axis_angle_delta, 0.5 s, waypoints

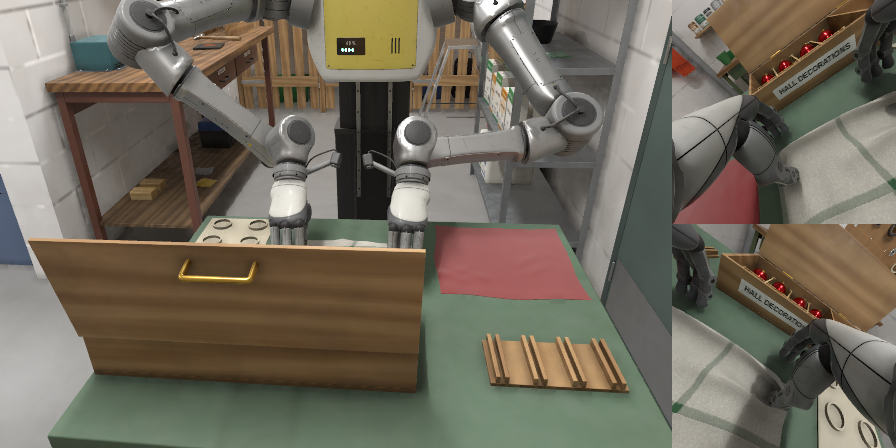R 594 -105 23, 10 6 -99, 99 0 10, 59, tips 12 13 134, 25 89 135, 7 88 136, -11 89 132. L 595 74 22, 10 -6 -99, -99 0 -10, 59, tips 12 -13 134, 25 -88 135, 6 -88 135, -11 -89 132. Base. Camera 1416 73 539, -88 -12 -47, -11 99 -3

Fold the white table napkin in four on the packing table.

right position: -0.3 0.4 4.1; rotation: -0.28 0.18 0.94 4.5; thumb: 0.0 -0.1 0.0; index: 0.0 0.0 0.0; middle: -0.1 -0.1 0.0; ring: 0.0 0.0 0.0
left position: -0.1 0.7 3.6; rotation: 0.39 0.25 -0.89 1.1; gripper: 5.9; thumb: 0.0 0.1 0.0; index: 0.0 0.0 0.0; middle: 0.0 0.0 0.0; ring: 0.0 0.0 0.0
